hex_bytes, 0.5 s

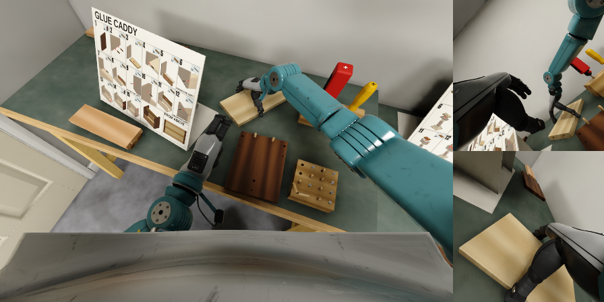R 87 575 512, 0 100 1, -56 -1 83, 96, tips 14 -21 118, 21 114 119, 4 113 121. L -10 421 264, 32 56 76, -22 83 -52, 62, tips 15 -8 125, 21 -85 126, 4 -85 125. Base. Head 0 62. Camera 1384, 0 88 47, 100 0 0

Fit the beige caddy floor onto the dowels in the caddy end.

8427F58067E77FC6A8000800800800800800800800800800800800800800800800598800800800800800800800800800800800800800800
